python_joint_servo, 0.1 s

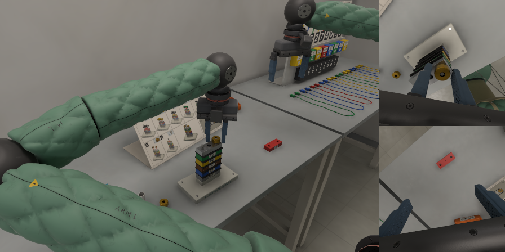R joints 117 33 -88 102 -64 101 -108, 683 -51 282, 0 0 -100, 0 100 0, 110. L joints 124 62 -101 129 114 -95 -137, 550 259 164, 0 0 -100, -41 -91 0, 34. Torso joints 478. Camera -14 489 561, 83 -22 -51, -26 -96 -2
right.servo_j([2.039, 0.576, -1.531, 1.783, -1.124, 1.766, -1.882])
right.gripper.move(0.110)
left.servo_j([2.160, 1.074, -1.765, 2.254, 1.984, -1.652, -2.393])
left.gripper.move(0.034)
torso.move(0.478)

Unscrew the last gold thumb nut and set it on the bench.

left.servo_j([2.159, 1.074, -1.762, 2.255, 1.984, -1.651, -2.554])
